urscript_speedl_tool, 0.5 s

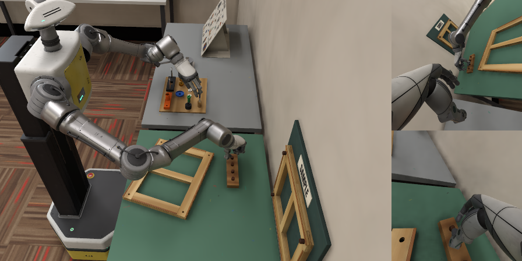R 172 1092 985, 0 100 0, 78 0 63, 8, tips 17 33 122, 19 68 124, 7 47 81, -11 43 71. L -10 919 1237, 30 95 6, -58 14 80, 63, tips 12 -11 134, 26 -91 136, 7 -90 135, -11 -43 71. Base. Camera 1137, 0 69 72, 100 -1 0

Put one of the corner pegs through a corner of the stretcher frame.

speedl(in_tool([-0.001, -0.001, 0.028, 0.00, 0.00, 0.00]), a=5) # right
rq_move(234) # right
set_thumb([0.000, 0.000, 0.000]) # right
set_index([0.000, 0.000, 0.000]) # right
set_middle([0.000, 0.000, 0.000]) # right
set_ring([0.000, 0.000, 0.000]) # right
speedl(in_tool([0.000, 0.000, 0.000, 0.00, 0.00, 0.00]), a=5) # left
rq_move(99) # left
set_thumb([0.000, 0.000, 0.000]) # left
set_index([0.000, 0.000, 0.000]) # left
set_middle([0.000, 0.000, 0.000]) # left
set_ring([0.000, 0.000, 0.000]) # left
set_base([0.000, 0.000, 0.000])
